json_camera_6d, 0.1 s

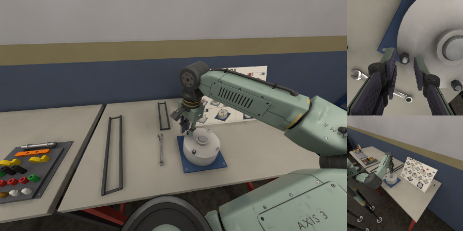R 62 66 508, 0 74 67, 61 53 -58, 24. Base. Head -8 42. Camera 491, 0 -74 -67
{"arm": {"position": [0.062, 0.066, 0.508], "rotation": [0.789, -0.412, 0.456, 0.615, 0.530, -0.584], "gripper": 0.024}, "base": [0.000, 0.000, 0.000], "head": [-0.140, 0.735]}

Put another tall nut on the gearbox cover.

{"arm": {"position": [0.065, 0.052, 0.493], "rotation": [0.756, -0.439, 0.486, 0.655, 0.508, -0.559], "gripper": 0.024}, "base": [0.000, 0.000, 0.000], "head": [-0.140, 0.735]}
